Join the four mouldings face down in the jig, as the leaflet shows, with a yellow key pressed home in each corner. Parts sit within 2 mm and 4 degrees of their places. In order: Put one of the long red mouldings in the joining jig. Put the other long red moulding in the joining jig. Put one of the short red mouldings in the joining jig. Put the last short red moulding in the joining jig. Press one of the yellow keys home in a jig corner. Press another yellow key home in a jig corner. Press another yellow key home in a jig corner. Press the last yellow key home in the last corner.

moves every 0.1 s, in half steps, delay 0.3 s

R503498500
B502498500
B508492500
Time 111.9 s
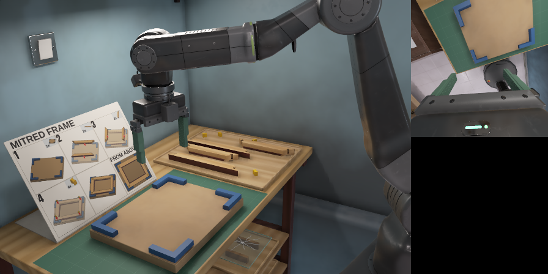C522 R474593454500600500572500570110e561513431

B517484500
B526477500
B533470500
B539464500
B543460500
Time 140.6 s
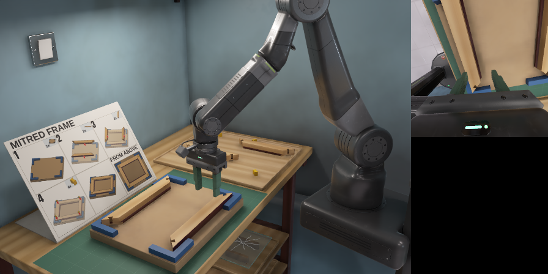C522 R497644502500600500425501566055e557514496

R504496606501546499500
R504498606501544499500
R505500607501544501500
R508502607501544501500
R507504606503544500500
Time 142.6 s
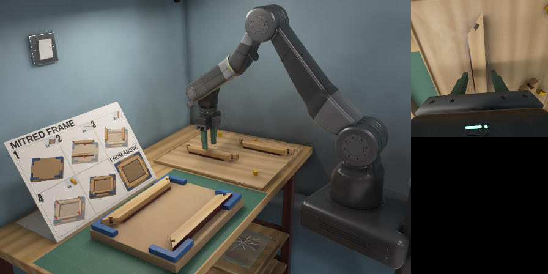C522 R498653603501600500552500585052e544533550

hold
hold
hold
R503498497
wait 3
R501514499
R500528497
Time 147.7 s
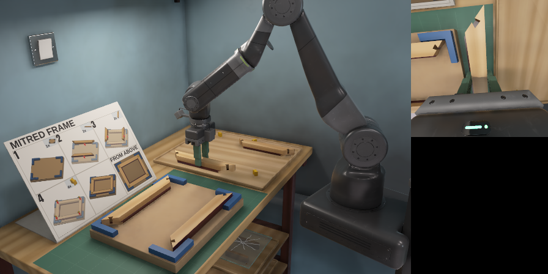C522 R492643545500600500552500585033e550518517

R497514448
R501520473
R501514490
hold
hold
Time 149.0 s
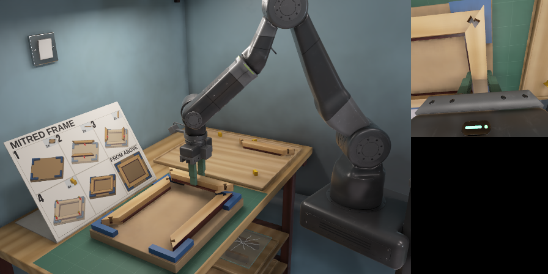C522 R489647522500600500552500585033e548518506

R500514500
R500516500
R501514499
R501512499
R500512500
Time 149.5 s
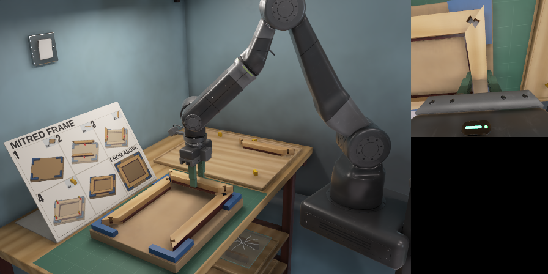C522 R489649522500600500552500585033e547519506

R499512499
R500512500
R501508501
R503504500500500500517
hold
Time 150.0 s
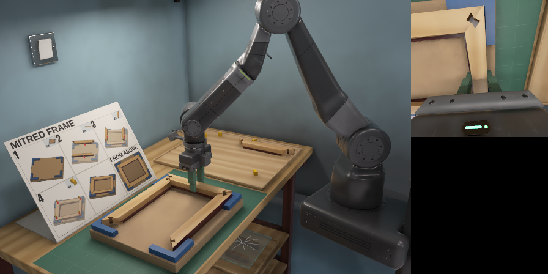C522 R489653522500600500552500585033e544521506

R503500500
hold
hold
hold
R503476500
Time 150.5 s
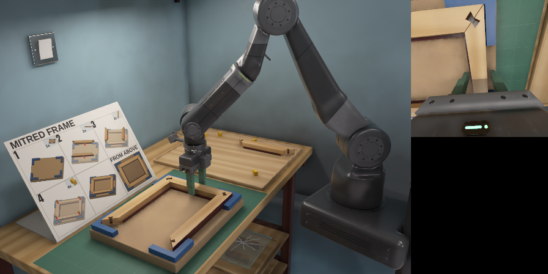C522 R489654522500600500552500585050e543522506

R504454501
R509446508501500501505
R516454521
R532472542
R547492561
R557502576499500499497
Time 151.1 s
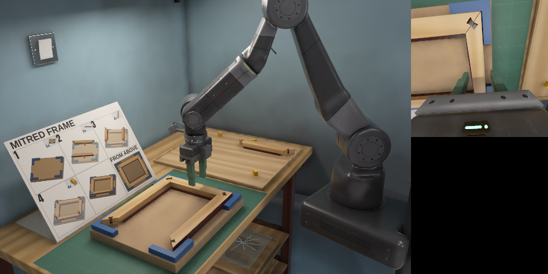C522 R489645523500600500552500585050e548518506

R562502586
R563500588
R563498582501500501507
R561498581
R561500581
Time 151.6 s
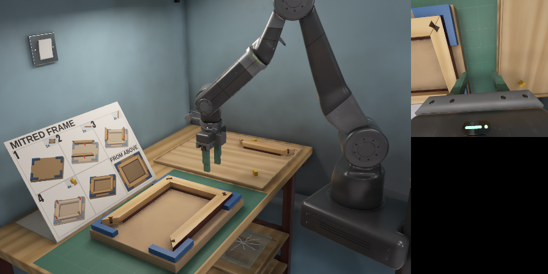C522 R501644540500600499552500585055e555515515

R563502582501502499500
R564502583
R567502583
R567502583
R566504582
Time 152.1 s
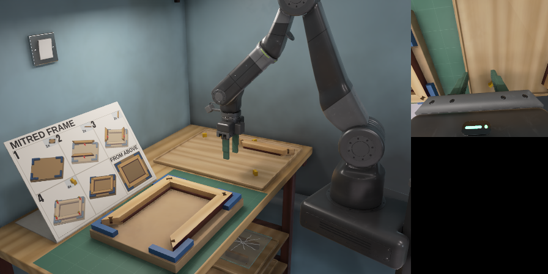C522 R519644565500600499553501585052e562513525

R564506583
R561506583
R557504582
R561504583
R563506585
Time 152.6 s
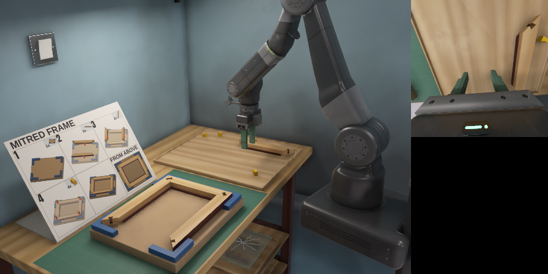C522 R536645588500600499553501585052e567514538

R556514572
R542522554
R526530530
R513534512
R504522501
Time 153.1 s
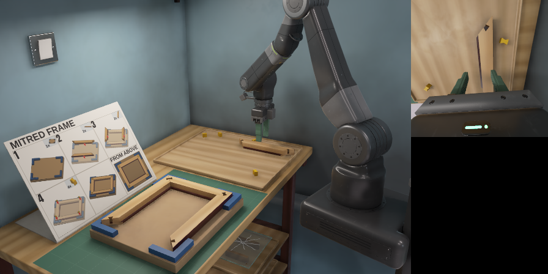C522 R551648609500600499553501585052e572518552

R501506499
hold
hold
hold
hold
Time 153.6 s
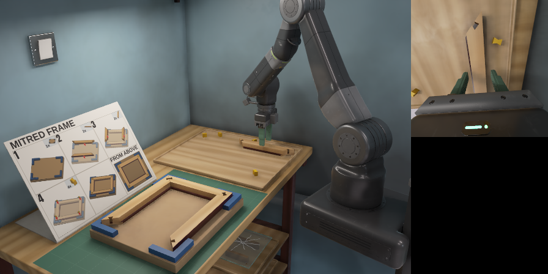C522 R553654612500600500553500585052e571522558

hold
R500500497
hold
R500498497
R500498497
hold
R501506499
R501518499
R501524499
R501524499
R501518499
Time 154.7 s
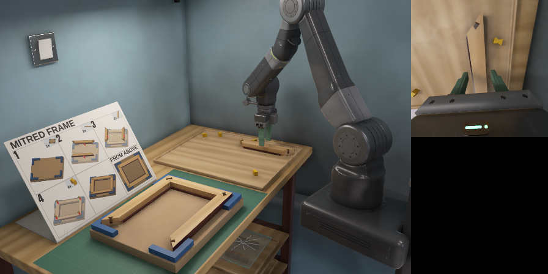C522 R553654612500600500553500585052e570522558

hold
hold
R501498499500500500460
R501498499500500500460
R500498497500500500460
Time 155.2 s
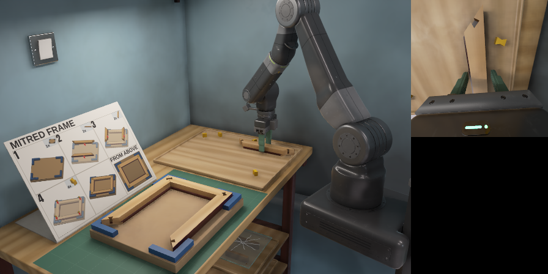C522 R553660612500600500553500585052e568525562

R500498497500500500460
R501498499500500500490
R501498499500500500490
R501498499500500500490
hold
hold
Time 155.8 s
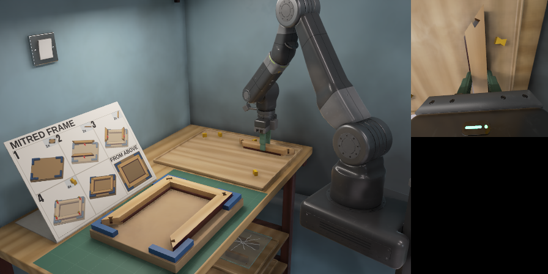C522 R553660612500600500553500585033e568525562

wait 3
R500484500
R501468499
R501452496
R501444496
R500444497
R500454500
R500474500
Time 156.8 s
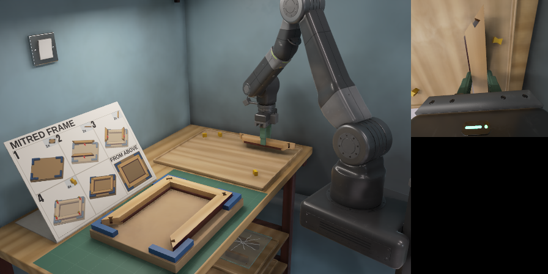C522 R553652612500600500553500585033e571522558

hold
hold
R485498478500498500500
R469498454500494500500
R454496432503480500500
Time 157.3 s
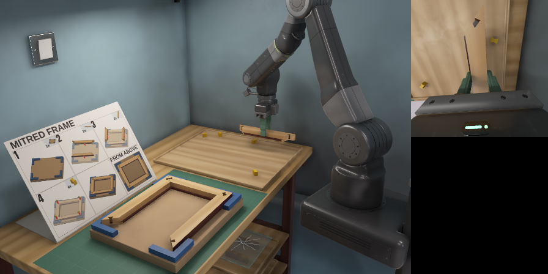C522 R553645612500600500553500585033e574518553

R446496418501468501500
R438494411500452500500
R436492411499442499500
R434494410499436501500
R434496407499434501500
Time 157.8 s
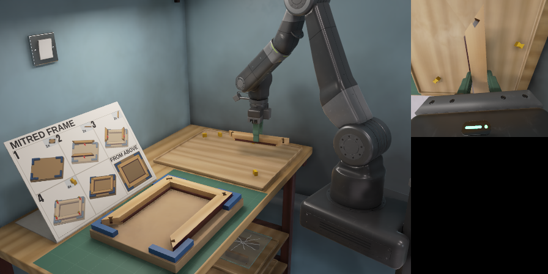C522 R543644596500600501537499593033e571515545

R433498408499434501500
R431498407499436501500
R435498405499436501500
R440498404500434500500
R441498405500434500500
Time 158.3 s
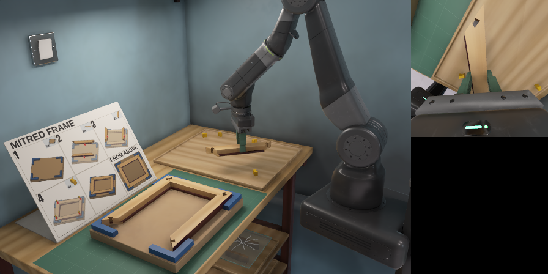C522 R525644571500600501477500597033e566513531

R437498407497434500500
R434498410497436500500
R433498411499436501500
R436498411499434501500
R434500412499434501500
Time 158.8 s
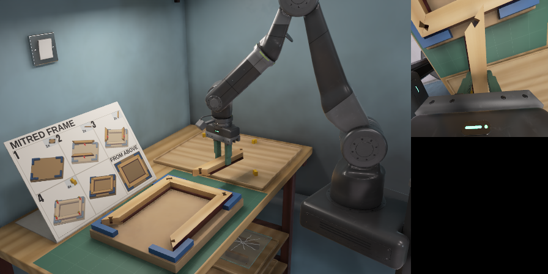C522 R508643546501600500425500566033e560513518

R434500412499434501500
R436498411500436500500
R436498411499436501500
R436500411497436500500
R434502410497434500500
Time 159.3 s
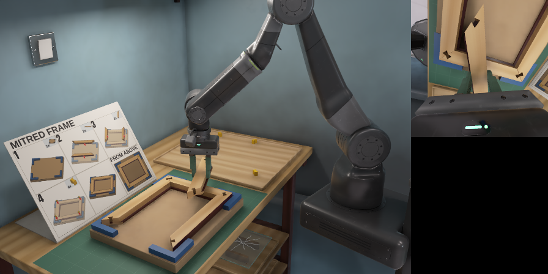C522 R490644521500600501401500511033e552516507

R434502407499434501500
R434498407499436501500
R436494408500438500500
R437494410500440500500
R438496411499446501500
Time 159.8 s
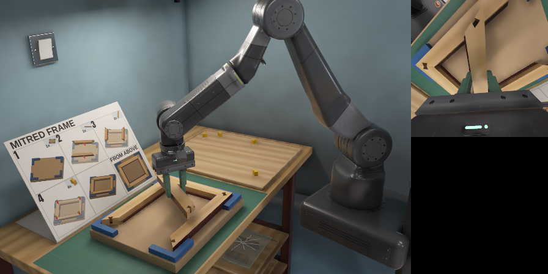C522 R473644496500600500413500451033e543523494

R440496415499460501500
R446500421499476501500
R462510444499488501500
R481520471
R494514489
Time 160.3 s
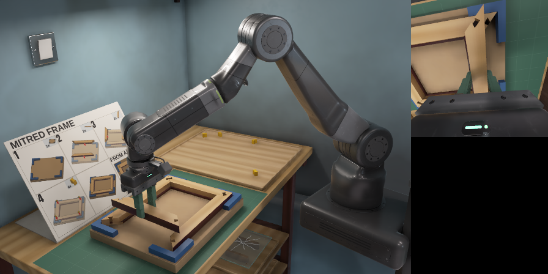C522 R456643471501600501445501417033e534533482

hold
hold
hold
hold
hold
R503498503
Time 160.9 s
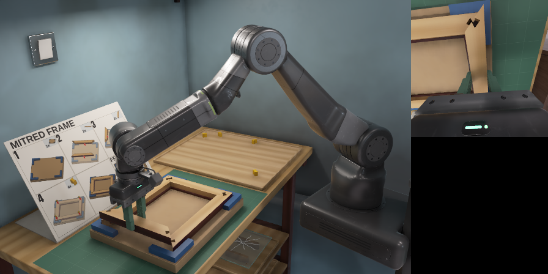C522 R452647465500600500447500415033e530539477

hold
R503496503
hold
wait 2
R503504500
R501512499
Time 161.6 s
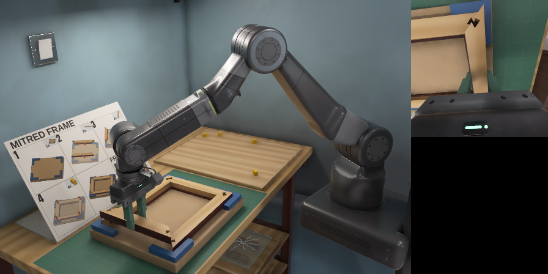C522 R452646465500600500447500415033e530539477

R500516500
R500516500
R503514503
R504514504
R502514504
R503512503
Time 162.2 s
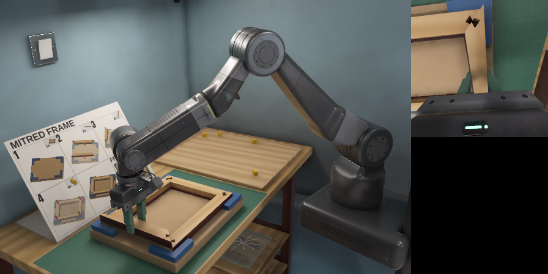C522 R451650465500600500447500415033e528540477

R503508500
R503508500499500499517
R501504501
hold
hold
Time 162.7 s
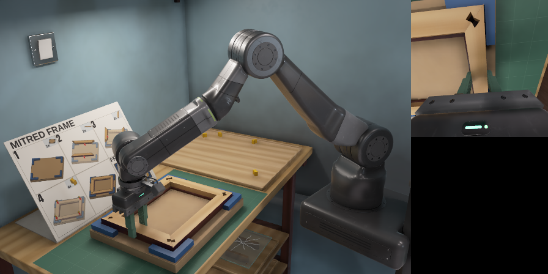C522 R452653466500600500447500415033e528542477

hold
hold
R503474500500500500482
R504452501
R513446510501504501500
R523458522500510500500
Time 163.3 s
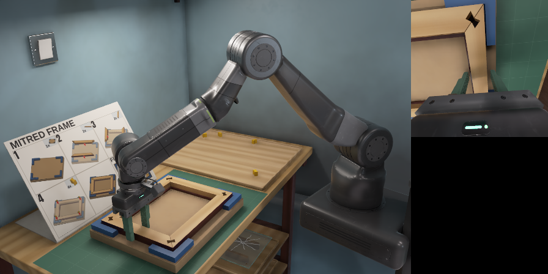C522 R452654466500600500448500415050e527542477

R543474541500524500500
R561492561500538500500
R568500573500550500500
R571502579500558500500
R571502582500562500500
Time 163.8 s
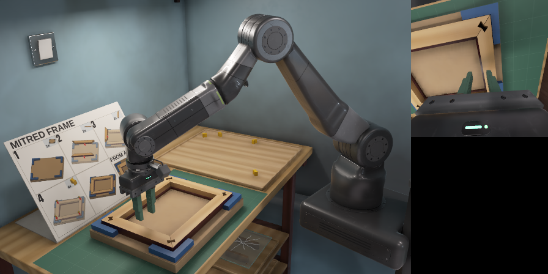C522 R459643472500600500437500422032e534533481

R573502580500562500500
R573500577501562499500
R575498577501562499500
R577498579500562500500
R580498579500562500500
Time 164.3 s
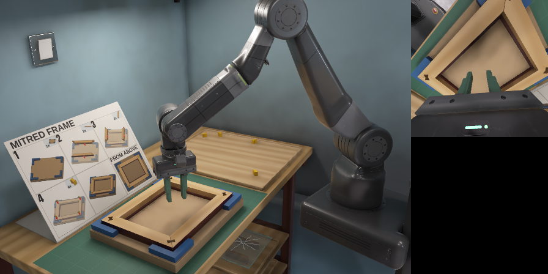C522 R477644494499600499405499468032e544523492

R581500580501562499500
R580502582501562499500
R577502582501562499500
R575502580500562500500
R575502577500562500500
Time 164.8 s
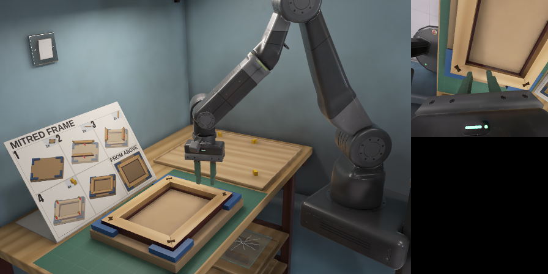C522 R498644516500600500403500526032e555515502

R574502576501562499500
R574504579501560499500
R577504582501560499500
R575500580501560499500
R573498575501554499500
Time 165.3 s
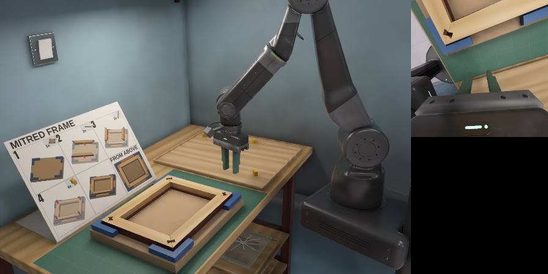C522 R517645538500600500435500576032e563511513

R559512559501538499500
R544528544501524499500
R526542525
R514544511501502501500
R504528504501500501500
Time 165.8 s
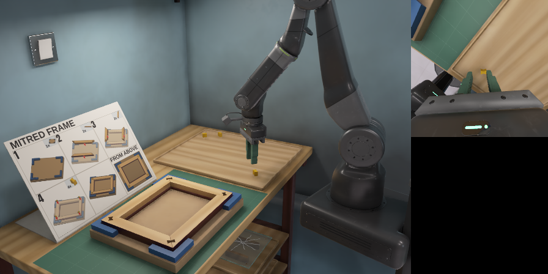C522 R535648557500600500476500597032e569509523

R501508501
hold
hold
hold
hold
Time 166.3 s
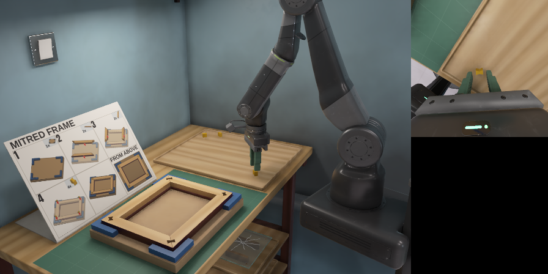C522 R538655560500600500479500598032e563513528

R501500499
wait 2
R500500500
hold
R501502499
R501510499500502500500
R501520499
R501522499500502500500
R501518499
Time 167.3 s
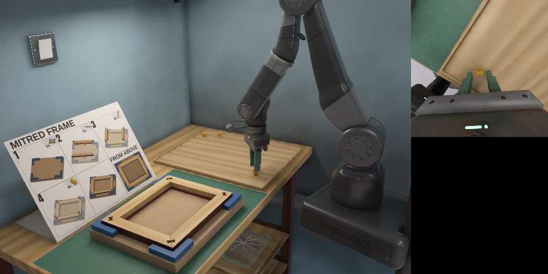C522 R538655560500600500479500598032e563513528

hold
hold
R503498500500500500468
hold
R500500500
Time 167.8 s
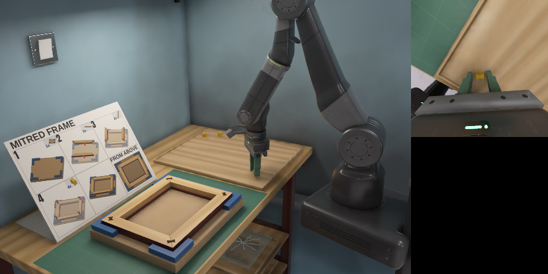C522 R538660559500600500480500598032e558516531

hold
hold
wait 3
R503474500
R504448501
R503434500
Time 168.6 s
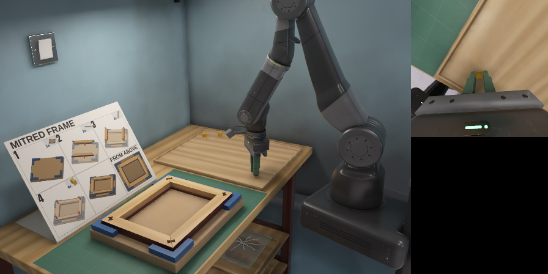C522 R538660559500600500480500598017e558516531

R501438499
R500462497
hold
R500500500
hold
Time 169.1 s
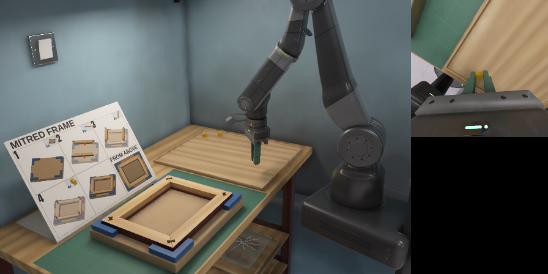C522 R538648560500600500480500598017e570509525

R500498497
R490498482
R476496464
R465496441
R459496425500498500500
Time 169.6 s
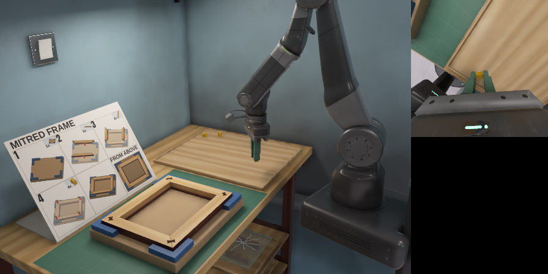C522 R538646559500600500480500598017e571509524

R454492418
R451488418499498501500
R450490416
R448494412499498501500
R448494409
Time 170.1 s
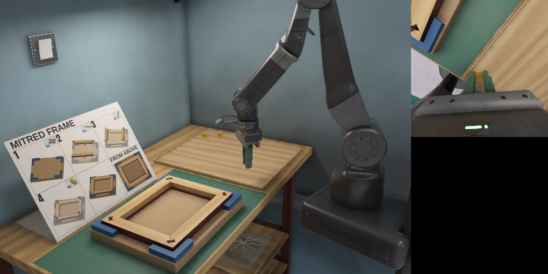C522 R528645543501600501479499598017e570508515

R450492411499498501500
R456494419497498500500
R460502432497498500500
R471514455
R487522476
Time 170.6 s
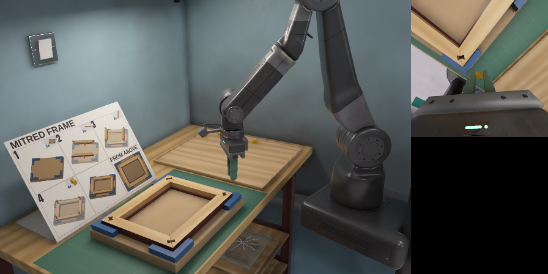C522 R515643519500600501478499598017e567509505

R497516492
hold
hold
hold
hold
